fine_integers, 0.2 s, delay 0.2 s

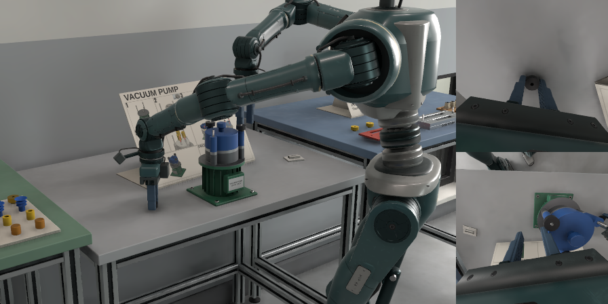R 407 -29 203, 1 -1 -100, 26 96 -1, 36. L 575 217 16, 0 1 -100, 36 -93 -1, 27. Base. Camera -211 1540 655, 37 -87 -31, -92 -39 0
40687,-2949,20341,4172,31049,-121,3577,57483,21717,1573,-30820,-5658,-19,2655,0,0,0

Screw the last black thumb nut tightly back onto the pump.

37728,-2019,20332,4081,31121,-108,3614,57452,21704,1525,-30838,-5656,-24,33,-3,-5,-1
